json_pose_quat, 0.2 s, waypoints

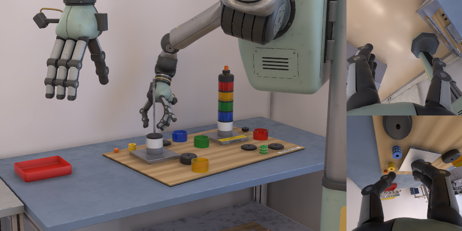R 598 -390 99, 0 54 -84, -98 17 11, 37, tips 0 -29 145, 23 27 146, 0 26 147, -23 101 130. L 339 446 406, 0 0 -100, 0 -100 0, 126, tips 0 76 145, 23 -74 147, 0 -74 147, -23 -74 147. Base. Camera -246 1357 608, 39 -89 -24, -92 -40 0
{"right": {"position": [0.598, -0.390, 0.099], "rotation": [0.175, -0.607, 0.744, 0.219], "gripper": 0.037, "thumb": [0.000, -0.029, 0.145], "index": [0.023, 0.027, 0.146], "middle": [0.000, 0.026, 0.147], "ring": [-0.023, 0.101, 0.130]}, "left": {"position": [0.339, 0.446, 0.406], "rotation": [0.000, 1.000, 0.000, -0.001], "gripper": 0.126, "thumb": [0.000, 0.076, 0.145], "index": [0.023, -0.074, 0.147], "middle": [0.000, -0.074, 0.147], "ring": [-0.023, -0.074, 0.147]}, "base": [0.000, 0.000, 0.000]}

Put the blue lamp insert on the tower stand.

{"right": {"position": [0.607, -0.391, 0.091], "rotation": [0.166, -0.635, 0.720, 0.226], "gripper": 0.038, "thumb": [0.000, -0.028, 0.145], "middle": [0.000, 0.027, 0.147], "ring": [-0.023, 0.103, 0.129]}, "left": {"position": [0.339, 0.446, 0.405]}}
